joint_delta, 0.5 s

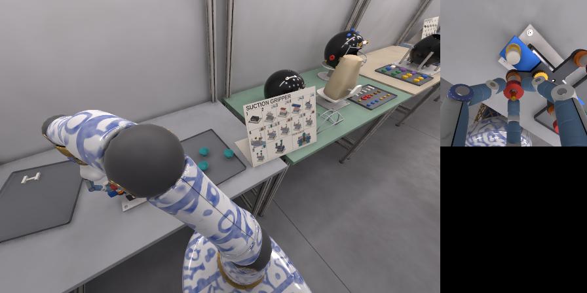R joints -52 24 -22 89 9 69 107, 446 283 149, 0 0 -100, 21 -98 0, 25, tips 0 -20 146, 18 10 146, -18 10 147. Torso joints 513. Base. Head -30 47. Camera 9 111 657, 59 -34 -73, -50 -87 0

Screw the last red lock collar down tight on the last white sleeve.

R493502490500505500549481t500516492i480490488m520488487
